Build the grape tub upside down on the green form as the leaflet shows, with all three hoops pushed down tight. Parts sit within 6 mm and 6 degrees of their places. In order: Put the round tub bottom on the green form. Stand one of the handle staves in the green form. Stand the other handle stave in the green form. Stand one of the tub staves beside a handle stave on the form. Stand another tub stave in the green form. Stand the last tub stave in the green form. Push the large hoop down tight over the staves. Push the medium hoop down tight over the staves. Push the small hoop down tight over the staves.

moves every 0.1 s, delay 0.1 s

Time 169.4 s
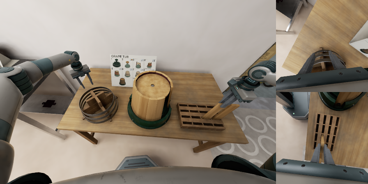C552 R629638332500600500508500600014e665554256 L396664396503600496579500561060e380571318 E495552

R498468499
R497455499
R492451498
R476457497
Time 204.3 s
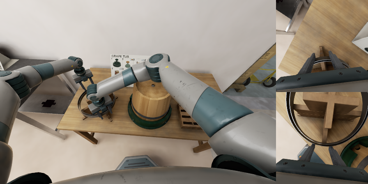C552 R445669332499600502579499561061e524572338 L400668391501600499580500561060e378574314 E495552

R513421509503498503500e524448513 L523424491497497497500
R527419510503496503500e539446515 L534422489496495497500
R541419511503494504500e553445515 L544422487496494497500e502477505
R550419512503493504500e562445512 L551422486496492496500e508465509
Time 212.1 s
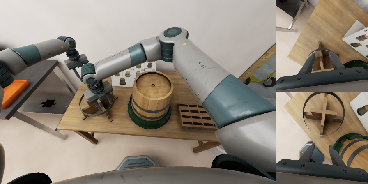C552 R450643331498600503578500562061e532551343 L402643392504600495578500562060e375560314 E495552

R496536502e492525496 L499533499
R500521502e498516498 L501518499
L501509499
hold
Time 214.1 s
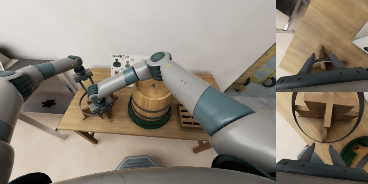C552 R445671332497600504579500561061e526570339 L400671392503600496580500560060e380575316 E495552

R493502509e493501497 L509502488
R492497510 L510497487e495496498
R494486508 L508485490
R495470508 L509471492
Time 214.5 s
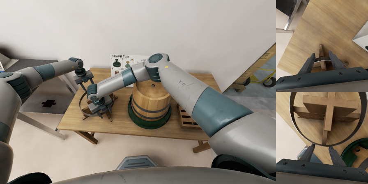C552 R444673334498600503579500561061e524571338 L401672390502600497580500561060e378575314 E495552

R497450509 L511453492
R501435509502500502500 L513438491
R513425510502498502500e524452513 L522428489497498498500
R527421511502496503500e536445514 L532424488497496498500e496464501
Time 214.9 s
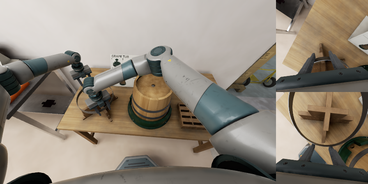C552 R444659334499600502579499561061e525564339 L402657390501600499579500561060e374567313 E495552

R540419512503494503500 L543422486497494497500e501463505
R549418513503493503500 L551421486497493497500
R556419513503492503500 L557423484497492497500
R561423514502491503500 L561427483497491497500
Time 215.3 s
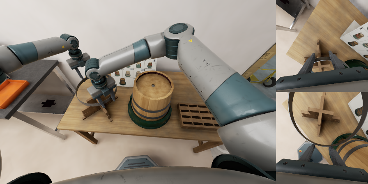C552 R458634336499600502575499566061e538546344 L412633388501600499575500566060e372554313 E495552

R571434516502489503500e584460501 L567438481497489497500
R581447519502487503500e594470496 L574451480497486496500
R590464522502484503500e601481490 L582468478497484496500
R595479524502482503500e605494484 L587481476497482496500
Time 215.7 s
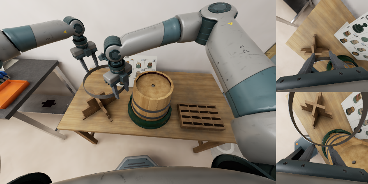C552 R482616339499600502565500576061e563533345 L429615385501600500565500576061e377544316 E495552

R598489524502481503500e606501476 L591491473497481496500
R598494524502481503500 L593496472497481496500
R597496523502481503500 L595498471497481496500
R595497523502481503500 L595499472498481496500
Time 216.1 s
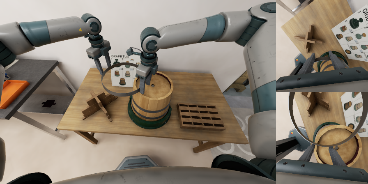C552 R515613345498600500547501588061e595532338 L453612379501600500547500588061e386541322 E495552

R590497523503482503500e583512453 L593499472498481496500
R582498522503483503500e570511454 L588500473499482495500
R567498518502485503500e555510460 L577500476499485495500
R552500514502488503500e541508467 L565500479499488495500
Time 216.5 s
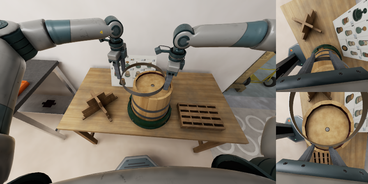C552 R545613352498600500528501596061e623535324 L478612372501600500528500596061e400539330 E495552

R532504510e525508479 L548504485499492495500
R515508506502496503500e514508488 L533509489
R502507504e507508495 L521508492
hold
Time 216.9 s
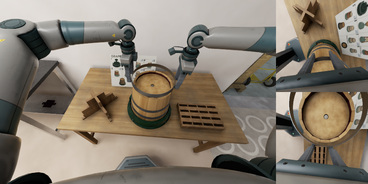C552 R558615355497600500519501598062e633538315 L489615368501600500519500598061e410540333 E495552

L512500495499500496500
hold
hold
hold
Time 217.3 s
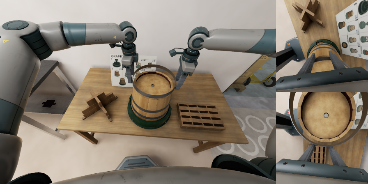C552 R559617355498600500518501598062e634539314 L490616368502600500518500598061e411541333 E495552

hold
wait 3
R489507499 L510506494
R488518499 L509516494
R488529499 L508526494
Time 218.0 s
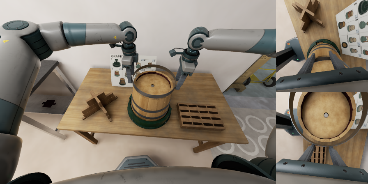C552 R559617355498600500518501598062e634539314 L490616368502600500519500598061e411541334 E495552

R488533500 L509530495
R489530500 L509527495
R490524500 L510523495
R490518500 L511517495499500496500
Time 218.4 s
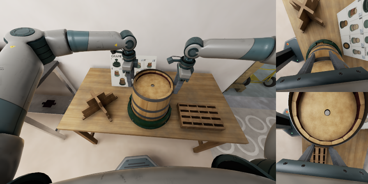C552 R558627355498600500518501598062e634544315 L490625368502600500519500598061e411546334 E495552

R490513500 L510514495
R490510500 L510511495
R490507500 L510509495
hold
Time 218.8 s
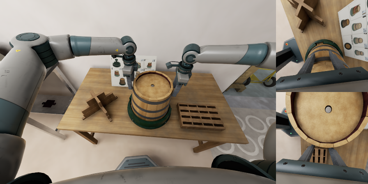C552 R558634355498600500518500598062e634548316 L490631368502600500519500598061e411550334 E495552

L510504495
hold
hold
R490502500500500503500
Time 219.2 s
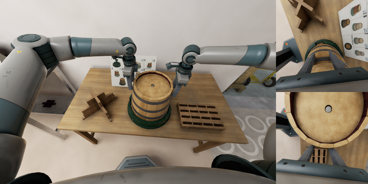C552 R559634355497600501518500598062e634548316 L490632368502600500518500598061e411551335 E495552

hold
hold
R490501500
hold
hold
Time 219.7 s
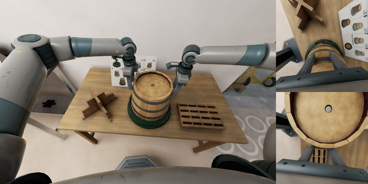C552 R559634355497600500518501598062e634548316 L490632368502600499518500598061e412551335 E495552

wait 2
R494500499 L505501496
R498500498 L501500497
R503499497 L496500498
R508497497e509499491 L492497499
R513485496e510492489 L488485500
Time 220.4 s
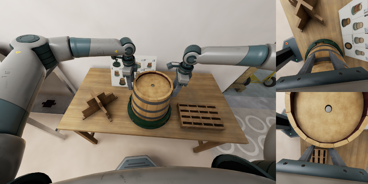C552 R559634354495600500518501598061e635548315 L490632367504600499519500598060e410551334 E495552

R514471496e512487487 L486470501
R515453496e511479486 L485454502
R516442497 L484445502
R516439497 L485445502
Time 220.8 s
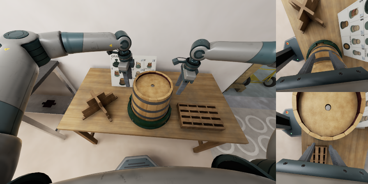C552 R564625354495600501518500598061e639545311 L486623368505600499518500598060e406547332 E495552

R515444497 L486449502e492470494
R511456497 L489460502
R508468497 L492471501
R504480498 L495483500
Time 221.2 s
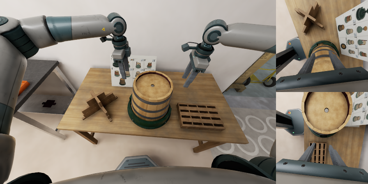C552 R568608353494600501518500598061e642538306 L482608369505600499519500598060e403538331 E495552

hold
L498496499
hold
hold
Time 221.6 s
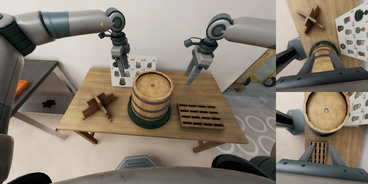C552 R569605353495600501518500598061e643536304 L481605370505600499519500598060e402535330 E495552

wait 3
R497499498 L497500499
hold
R497499498
hold
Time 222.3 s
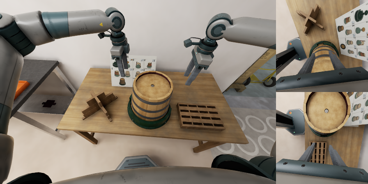C552 R569605353495600501518500598061e643536305 L481605370505600499519500598060e402535330 E495552

hold
hold
hold
hold
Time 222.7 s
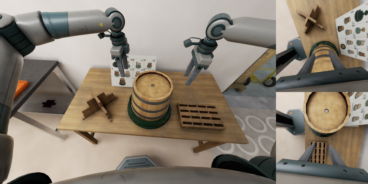C552 R569605353495600501518500598061e643536305 L481605370505600499519500598060e402535330 E495552

hold
hold
hold
hold
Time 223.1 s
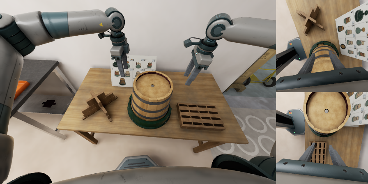C552 R569605353495600501518500598061e643536305 L481605370505600499519500598060e402535330 E495552

done
